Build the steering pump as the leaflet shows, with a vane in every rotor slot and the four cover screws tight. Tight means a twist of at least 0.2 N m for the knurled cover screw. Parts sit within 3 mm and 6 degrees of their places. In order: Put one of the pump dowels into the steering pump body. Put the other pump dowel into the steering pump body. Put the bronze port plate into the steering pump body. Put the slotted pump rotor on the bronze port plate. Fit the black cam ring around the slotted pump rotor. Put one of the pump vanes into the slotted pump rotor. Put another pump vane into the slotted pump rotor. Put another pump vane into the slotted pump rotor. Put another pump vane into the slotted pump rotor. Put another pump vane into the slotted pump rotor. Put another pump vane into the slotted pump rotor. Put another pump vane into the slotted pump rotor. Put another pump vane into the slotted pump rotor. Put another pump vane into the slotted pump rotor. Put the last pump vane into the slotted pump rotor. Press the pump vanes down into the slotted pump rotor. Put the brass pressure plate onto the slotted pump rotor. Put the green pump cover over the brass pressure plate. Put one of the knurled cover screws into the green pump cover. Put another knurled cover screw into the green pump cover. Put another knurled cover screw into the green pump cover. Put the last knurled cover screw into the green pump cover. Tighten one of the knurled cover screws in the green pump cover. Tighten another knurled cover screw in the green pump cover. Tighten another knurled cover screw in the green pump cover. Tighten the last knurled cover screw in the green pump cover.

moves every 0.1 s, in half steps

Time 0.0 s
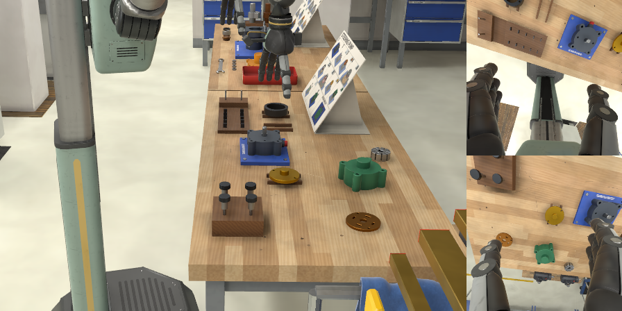C524 R531623644500600500474500597126t500425645i523574647m500574647r477574647e473523601 L502607746500600500526500403126t500576645i523426647m500426647r477426647e455519805

R497498503 L497498503
B502495501
B507483502
R500500497 L500500497 B512471503
B514468504
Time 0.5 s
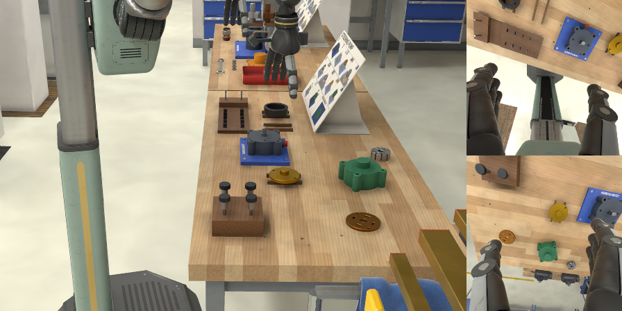C524 R536622639500600500473500596126t500425645i523574647m500574647r477574647e479523596 L506607741500600500527500404126t500576645i523426647m500426647r477426647e459519799

B512474503
B506487501
hold
hold
hold
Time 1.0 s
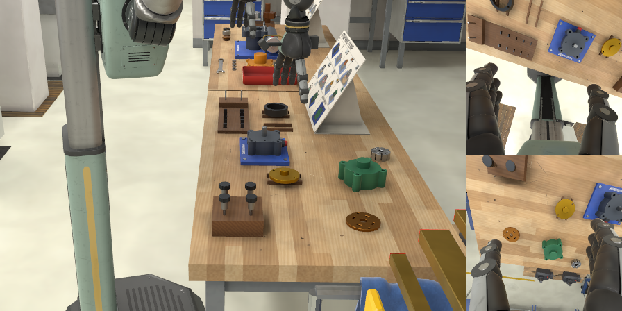C524 R539622635500600500473500596126t500425645i523574647m500574647r477574647e484522591 L509607737500600500527500404126t500576645i523426647m500426647r477426647e463519795

hold
hold
hold
hold
hold
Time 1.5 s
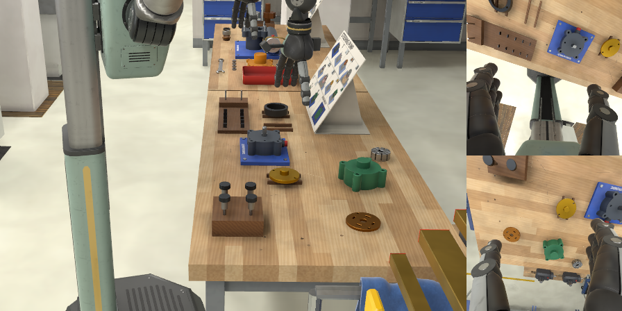C524 R541624633499600500473499596126t500425645i523574647m500574647r477574647e484523591 L511607735499600501527501404126t500576645i523426647m500426647r477426647e464519794

hold
hold
R500500500 L500500500i500495498r500495498
Li500487494r500487494
Li500477487r500477487
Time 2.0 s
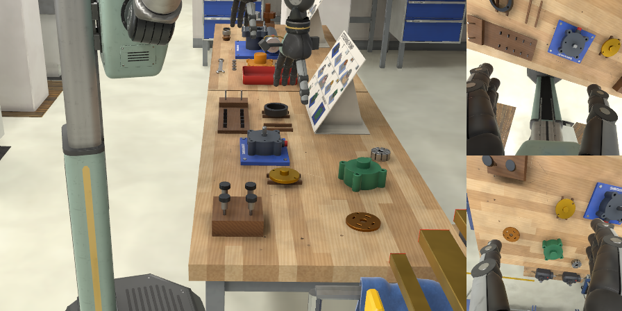C524 R541623634500600500473500596126t500425645i523574647m500574647r477574647e484523591 L511607735500600500527500404126t500576645i523417643m500426647r477417643e463519794

hold
Li500485489r500485489
R494496503 L494498503i500491493r500491493
hold
hold
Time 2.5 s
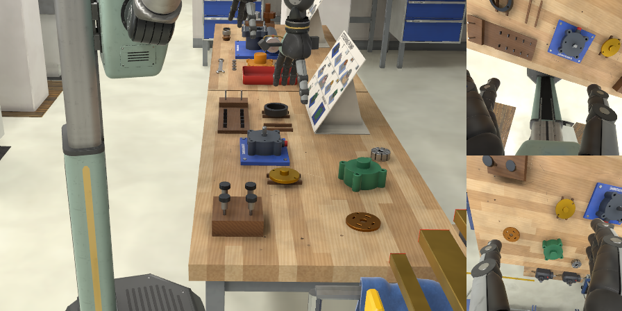C524 R540623634500600500473500596126t500425645i523574647m500574647r477574647e484523591 L510607735500600500527500404126t500576645i523398630m500426647r477398630e463519794

L497518527500496500500t500498500m500502500
L494538556501490501500t500495500m500505500
L493554576501486501500t500492500m500508500
L494560583503486500500t500490500m500510500
L494564586503484500500t500490500m500510500
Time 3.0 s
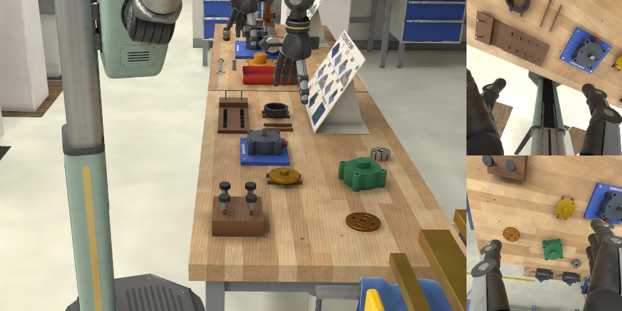C524 R541623634500600500473500596126t500425645i523574647m500574647r477574647e484523591 L510620753499600502537502407112t500566645i523399630m500437647r477399630e463526804

L493564587503484500500t500491500m500510500e488536549
L493564587503484500500t500493500m500511500e483536547
L493564587503484500500t500494500m500511500e485540546
L493562587503484500500t500494499m500511499e486540545
L492562590503484500500t500493499m500511500e483542544
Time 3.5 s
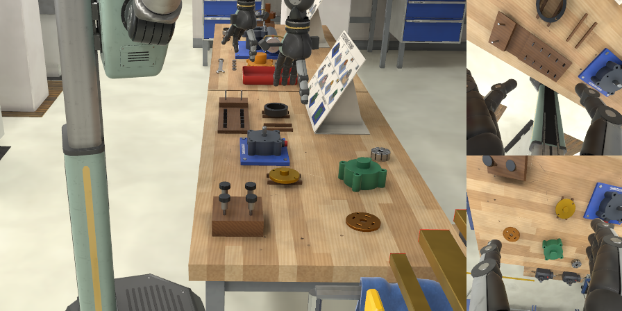C524 R541623634500600500473500596126t500425645i523574647m500574647r477574647e484523590 L509638777497600503551504414085t500556645i523399630m500453646r477399630e458537818

L491564589503484500500t500492499m500511500e484542539
L493564587503484500500t500492500m500511500e485554540
L494560586503484500500t500491500m500512500e485560540
L495562588503484500500t500491500m500512500e487554533
L498566585503486500500t500491500m500512500e491560529
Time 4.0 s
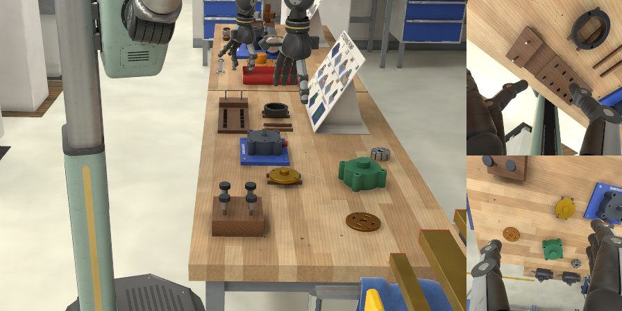C524 R541623634500600500473500596126t500425645i523574647m500574647r477574647e484523590 L509656801496600504563506423057t500544645i523399630m500470647r477399630e453551829

L499572579503486500500t500491500m500512500e496566525
L493578570503486500500t500490500m500510500e496568522
L493576558503488500500t500489500m500505500e499562517
L495562537t500488500m500504500e507548507
L496548517501498499500t500488500m500502500e508536503
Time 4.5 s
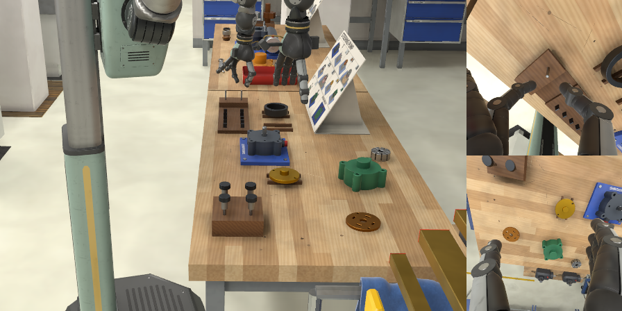C524 R541623635500600500473500596126t500425645i523574647m500574647r477574647e484523590 L508676817494600505570508429032t500530645i523399630m500481647r477399630e452567835

L498524504t500488500e504520502
Lt500492498i500500499m500512496r500500499
Lt500499500i500499499m500501500r500499499
Lt500498500m500498501
Lt500498501
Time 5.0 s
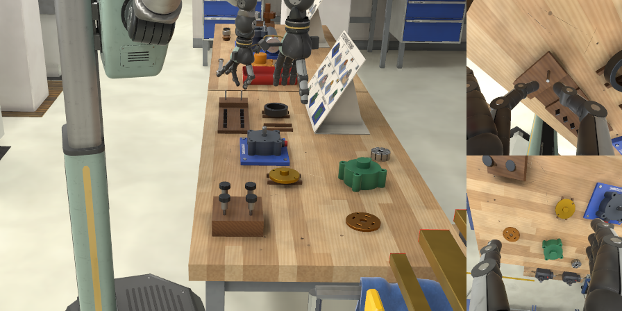C524 R540623634500600500473500596126t500425645i523574647m500574647r477574647e484523590 L508678817494600506571508430020t500522645i523400631m500484646r477400631e452570835

Li500496497r500496497
Lt500498500
L497496497i500498498m500499500r500498498
hold
L499498499
hold
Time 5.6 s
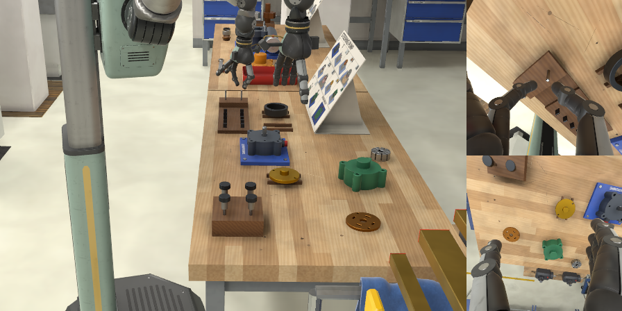C524 R540623634500600500473500596126t500425645i523574647m500574647r477574647e484523591 L508678817494600506571508430020t500520645i523397629m500482647r477397629e452570835

hold
L500512497
L502526496e516524497
L502532496e514534498
L499530499
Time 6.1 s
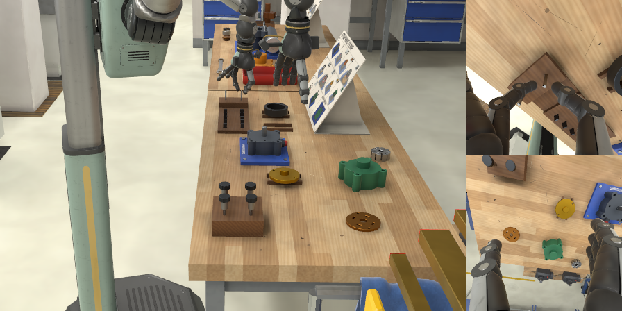C524 R541623634500600500473500596126t500425645i523574647m500574647r477574647e484522590 L509684816494600506570508430020t500520645i523397629m500482647r477397629e453574835

L497518500
hold
hold
L499498499
Lt500498500m500502500
L499498499t500495500m500506500
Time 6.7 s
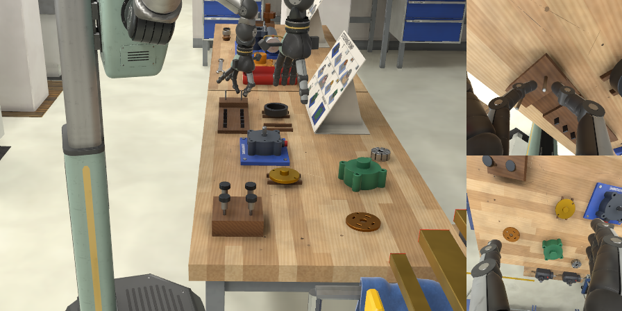C524 R540623634500600500473500596126t500425645i523574647m500574647r477574647e484523590 L509685816494600506571508430020t500520645i523397629m500482647r477397629e454575835

L496496498500498500500t500495500
Lt500495500m500506500
Lt500495500m500506500
Lt500495500m500506500
Lt500495500m500506500
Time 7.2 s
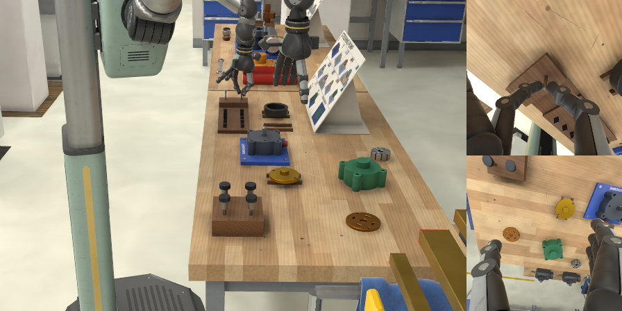C524 R540623634500600500473500596126t500425645i523574647m500574647r477574647e484523590 L508685816494600506571508430004t500513645i523397629m500491647r477397629e453575835

Lt500497500m500503500
Lt500497498i500502501m500506497r500502501
Lt500495497i500506505m500510495r500506505
Li500506505r500506505
R499496499 L499494499t500493498i500506505m500510496r500506505
R504488502e508506500 L499476499i500506505m500509496r500506505
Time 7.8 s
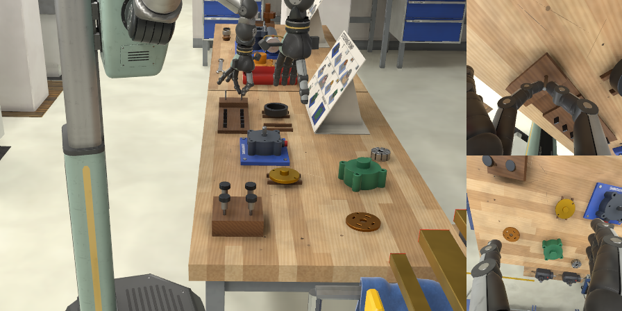C524 R541623634500600500473500596126t500425645i523574647m500574647r477574647e484523591 L508685816494600506571508430001t500511645i523403634m500493647r477403634e453575835

R515480505e517512501 L499456496i500507505r500507505
R529486509e529508514 L501458480t500494498i500507504r500507504
R542498511e541506522 L505468461i500507504r500507504
R536510510e540514515 L511476434i500507504r500507504
R521516505e529518506 L515478409
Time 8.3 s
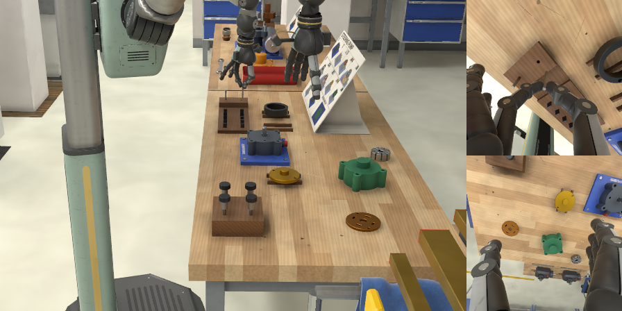C524 R549621637499600500473500596126t500425645i523574647m500574647r477574647e491525593 L510675808495600505571508430001t500511645i523413640m500493647r477413640e455571834

R506512497 L514478396
R497502497 L514476393i500503501r500503501
L513476394
L514480399e567476445
L515482400e569464433
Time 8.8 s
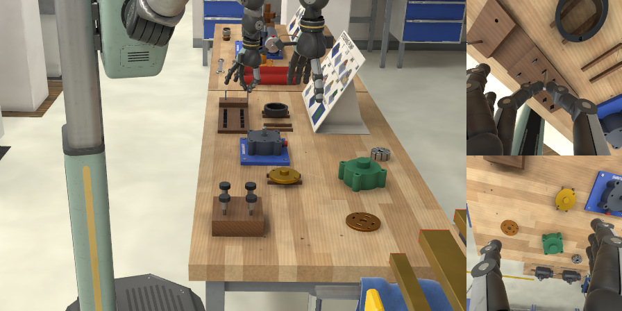C524 R550623637500600500473500596126t500425645i523574647m500574647r477574647e492527592 L514670779494600506571508430001t500511645i523418643m500493647r477418643e472567822

L517482399e565472431
L514482399e559490434
L513478397e555484429
L511478399e551472419
L511478399e547474415
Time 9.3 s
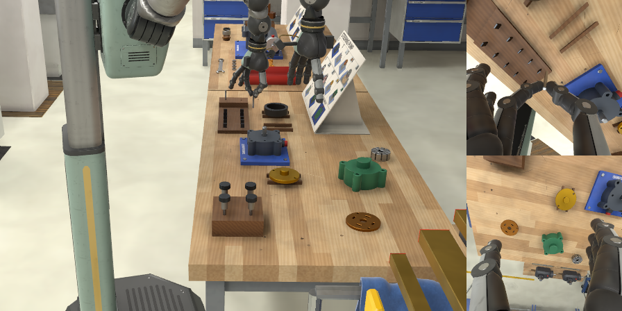C524 R550623637500600500473500596126t500425645i523574647m500574647r477574647e492527593 L518665751494600506571508430001t500511645i523418643m500493647r477418643e487559802

L511478396e544490417
L513476397
L515478400
L515480403e526484406
L514484402e519476399
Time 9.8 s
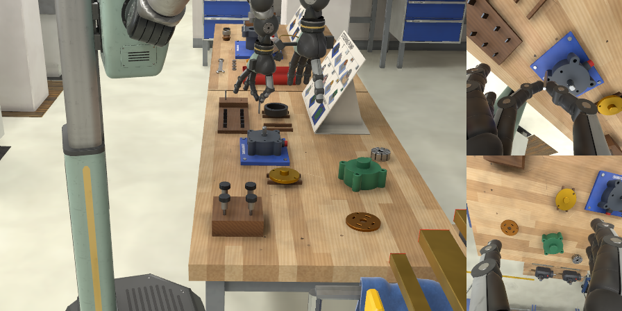C524 R550623637500600500473500596126t500425645i523574647m500574647r477574647e492527593 L522659722494600506571509430001t500511645i523418643m500493647r477418643e497556779

L514488402e517490402
L514500404
L510512413
L506532441
L504546472
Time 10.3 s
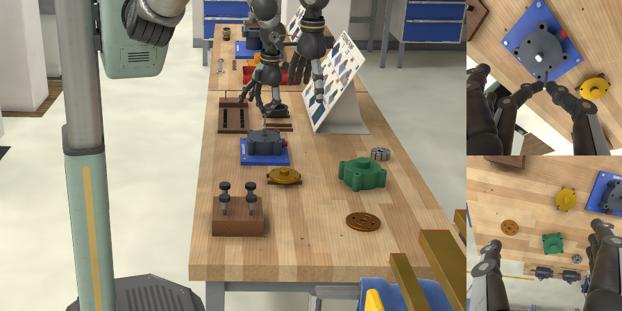C524 R550623637500600500473500596126t500425645i523574647m500574647r477574647e492527593 L526661698494600506571509430001t500511645i523418643m500493647r477418643e501558755

L500550492e511540485
L497544500e510542493
L496526501
hold
hold
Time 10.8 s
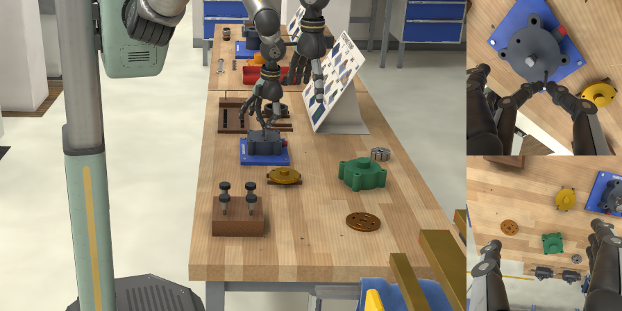C524 R550623637500600500473500596126t500425645i523574647m500574647r477574647e492527593 L526671697494600506571508430001t500511645i523418643m500493647r477418643e503566753

hold
hold
hold
R497496503 L497498505
hold
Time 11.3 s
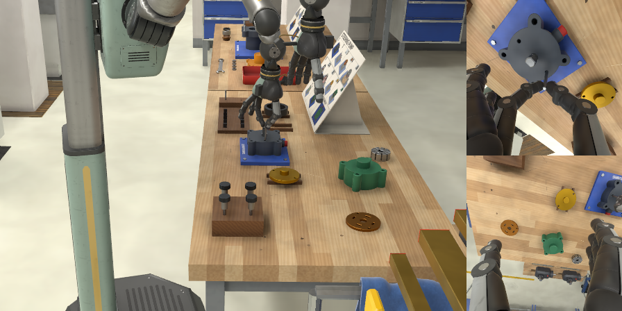C524 R550623637500600500473500596126t500425645i523574647m500574647r477574647e492527593 L526671697494600506571508430001t500511645i523418643m500493647r477418643e503566754

hold
R496496501
hold
L497498503
L497496503
L499494501
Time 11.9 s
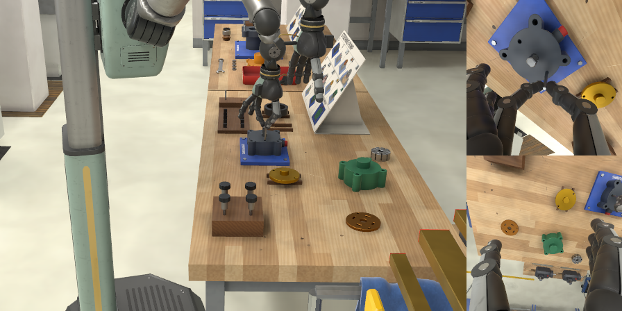C524 R550623637500600500473500596126t500425645i523574647m500574647r477574647e492526593 L526671697494600506571508430001t500511645i523418643m500493647r477418643e502566754

L499494501
hold
L499496501499500501500
hold
R497498503 L496498501500500500500
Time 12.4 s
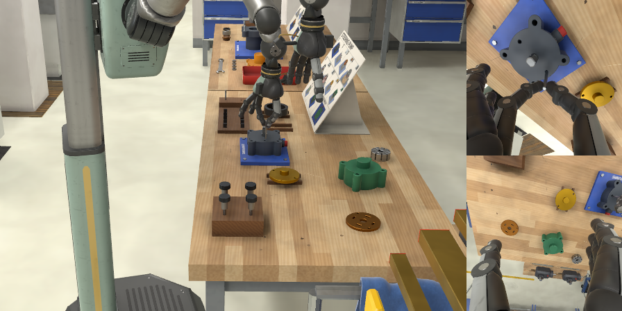C524 R550623637500600500473500596126t500425645i523574647m500574647r477574647e492526593 L526670697494600505571508430001t500511645i523418643m500493647r477418643e502565754

hold
hold
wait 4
L497500500
L497502500
L496504501
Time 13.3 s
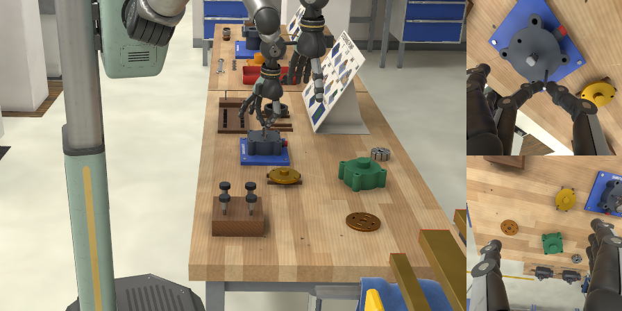C524 R550623637500600500473500596126t500425645i523574647m500574647r477574647e492526593 L526670697494600505571508430001t500511645i523418643m500493647r477418643e502565754

L496506501
L497508503
L499508501
L499508501
L497508503
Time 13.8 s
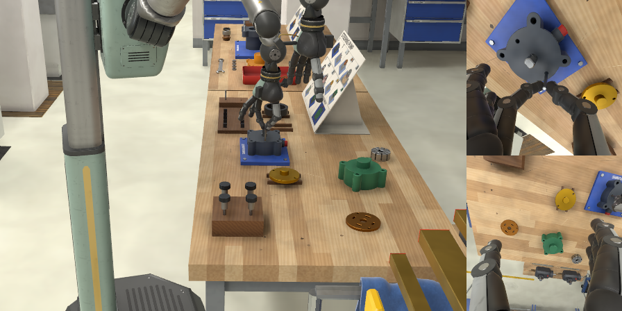C524 R550623637500600500473500596126t500425645i523574647m500574647r477574647e492526593 L526673697494600505571508430001t500511645i523418643m500493647r477418643e503567754

L497508503
L499508501
L497508500
L497508500
L499506501
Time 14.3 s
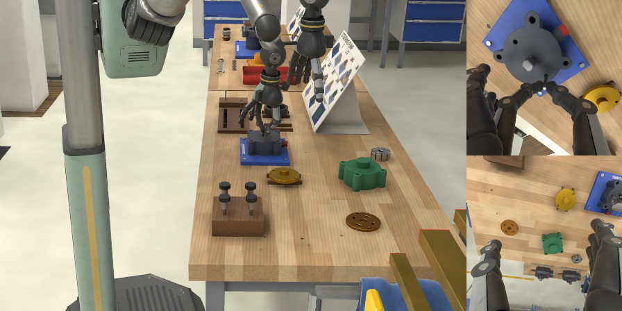C524 R550623637500600500473500596126t500425645i523574647m500574647r477574647e492526593 L526675697494600505571508430001t500511645i523418643m500493647r477418643e503569753

hold
hold
Lt500495498m500506498
Lt500498499m500502499
Lt500501500m500499500
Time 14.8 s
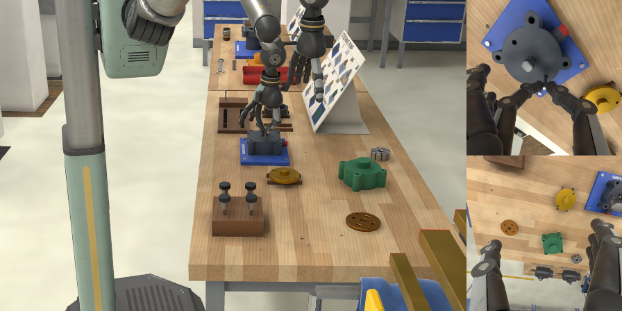C524 R550623637500600500473500596126t500425645i523574647m500574647r477574647e492526593 L526676697494600505571508430002t500511645i523418643m500491647r477418643e503569753

hold
Lt500501500
Lt500501500m500499500
Lt500504500m500497500
Lt500507499i500493497m500492499r500493497
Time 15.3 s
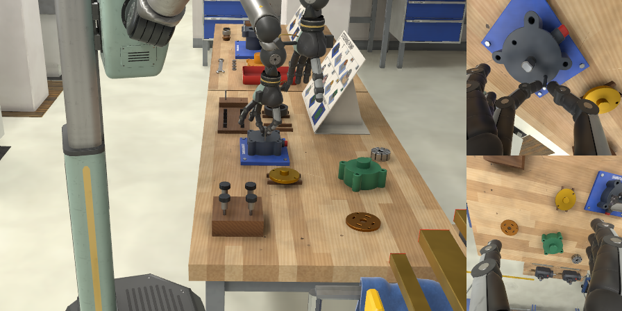C524 R550623637500600500473500596126t500425645i523574647m500574647r477574647e492526593 L526676697494600505571508430008t500514645i523418643m500489647r477418643e503569753

Lt500508499i500489494m500492499r500489494
Lt500505500i500488492r500488492
Lt500502500i500488491r500488491
Li500491493r500491493
L497494500
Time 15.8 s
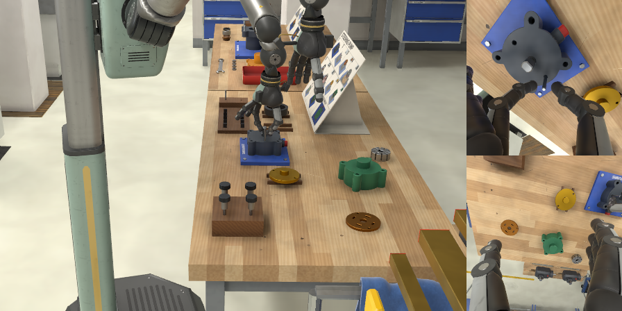C524 R550623637500600500473500596126t500425645i523574647m500574647r477574647e492526593 L526676697494600505571508430020t500520645i523401632m500482646r477401632e503569753

L496476501i500497498r500497498
L494460503i500497498r500497498
L490464519
L484480542
L478492568
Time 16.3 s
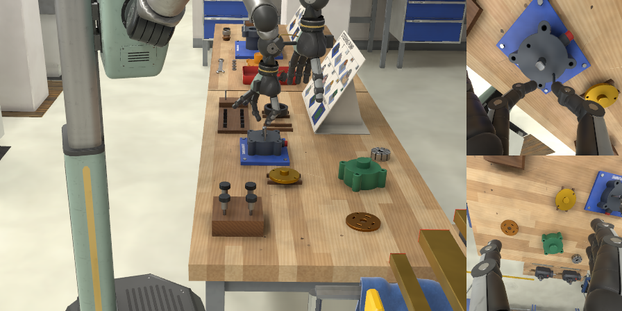C524 R550623637500600500473500596126t500425645i523574647m500574647r477574647e492526593 L524669703494600505571508430020t500520645i523398629m500482646r477398629e502564759

L471502591
L469508600
L469510603
L469506603e473490584
L468504605e466486585
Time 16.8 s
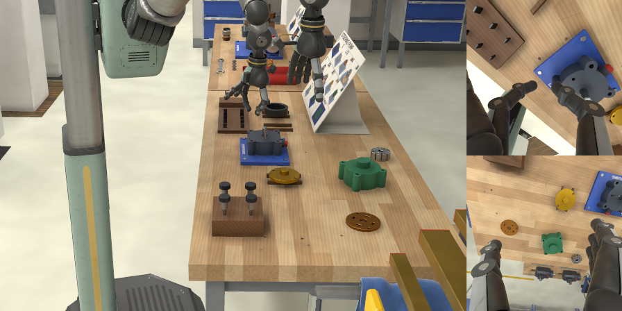C524 R550623637500600500473500596126t500425645i523574647m500574647r477574647e492527593 L517671730494600505571508430020t500520645i523398629m500482646r477398629e497562783

L469502606
L469502609
L472504603
L473504602
L472506600
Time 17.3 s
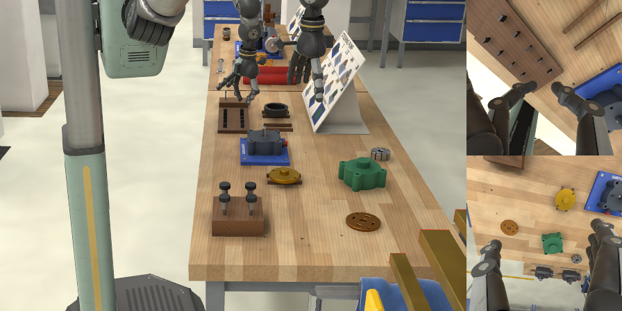C524 R550623637500600500473500596126t500425645i523574647m500574647r477574647e492527593 L510672759494600505571508430020t500520645i523398629m500482646r477398629e484561807

L471506599e443498562
L468508602e436502563
L466508600e428524570
L468508605e423528567
L468508605
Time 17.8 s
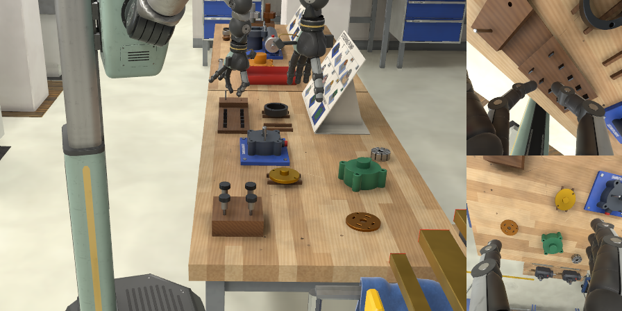C524 R550623637500600500473500596126t500425645i523574647m500574647r477574647e492526592 L502675787494600505571508430020t500520645i523398629m500482646r477398629e464564827

L469506600
L472506598e421526544
L471506593503500500500e426530537
L473508586
L480514564
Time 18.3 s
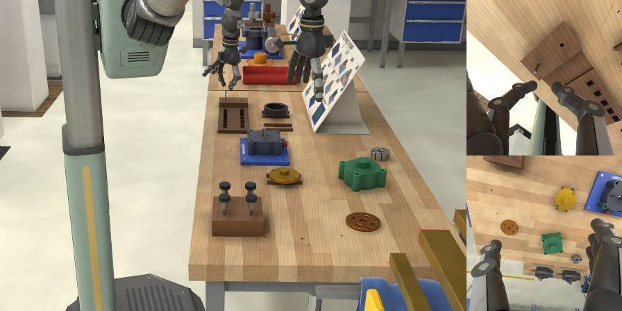C524 R550622637500600500473500596126t500425645i523574647m500574647r477574647e492527593 L495677813494600506571508430020t500520645i523398629m500482646r477398629e443570838

L487522539
L493530517e493528507
L499534501
L497522497
hold
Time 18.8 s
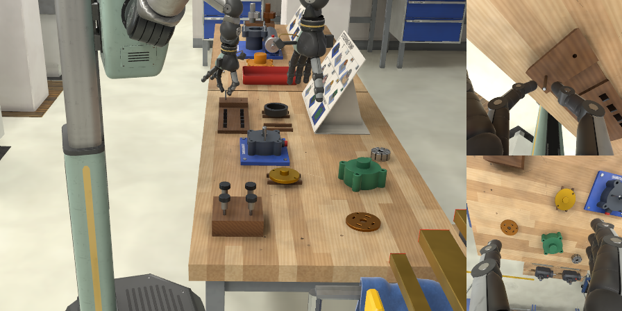C524 R550623637500600500473500596126t500425645i523574647m500574647r477574647e492527593 L494684816493600506571509430020t500520645i523398629m500482646r477398629e441576840

hold
hold
hold
L501498499
hold
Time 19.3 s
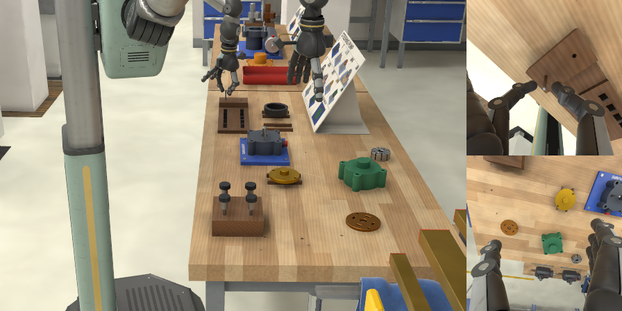C524 R550623637500600500473500596126t500425645i523574647m500574647r477574647e492527593 L494684816494600506571509430020t500520645i523398629m500482646r477398629e441575840

L500498497
hold
hold
hold
L497500500t500497500m500503500
L494502500t500495500m500504500
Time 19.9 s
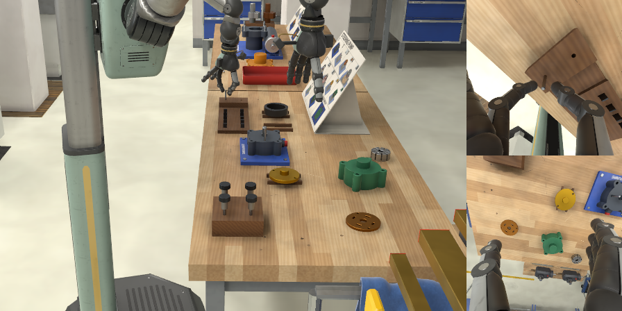C524 R550623637500600500473500596126t500425645i523574647m500574647r477574647e492527593 L494684816494600506571509430018t500518645i523398629m500483646r477398629e441575840

Lm500504500
L497500500t500495500m500504500
Lt500495500m500504500
Lt500495500m500504500
Lt500495500m500505500
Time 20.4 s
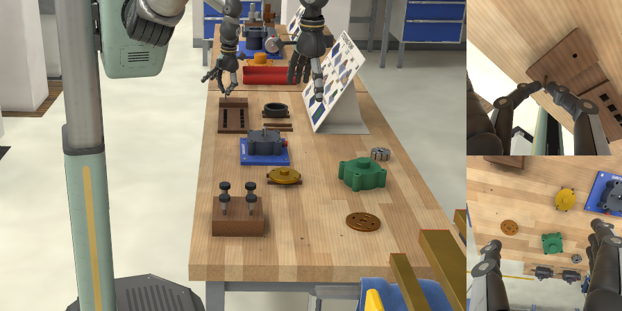C524 R550623637500600500473500596126t500425645i523574647m500574647r477574647e492527593 L494685816494600506571509430005t500512645i523398629m500489646r477398629e441576840

Lt500495500m500505500
Lt500499500m500501500
Lt500497498i500502502m500506497r500502502
L499496499t500496498i500506505m500508496r500506505
L499476499t500494497m500509496
L500458497i500506505r500506505
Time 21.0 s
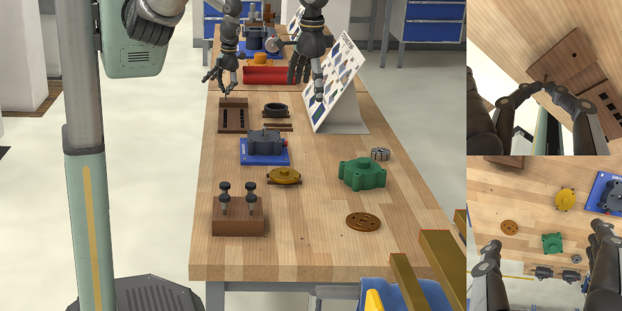C524 R550623637500600500473500596126t500425645i523574647m500574647r477574647e492527593 L494683816494600506571509430002t500510645i523402633m500491646r477402633e441575840

L504458483i500506505r500506505
L509470462i500506505r500506505
L521480433500500500500
L530488411
L535488401e585484463
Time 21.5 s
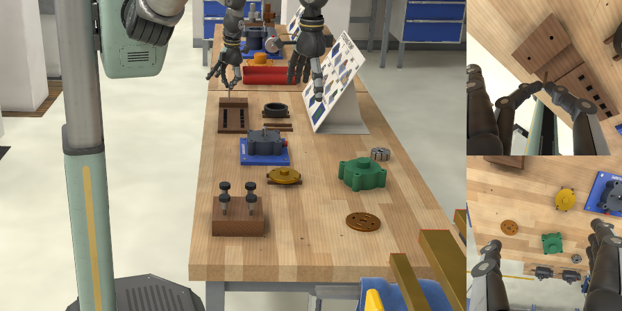C524 R550622637500600500473500596126t500425645i523574647m500574647r477574647e492527593 L498675803494600506571509430002t500510645i523409639m500491646r477409639e449572837

L534488400e586484458
L532486401e583488452
L529486401e579492450
L529486401e577492445
L529488398e579480432
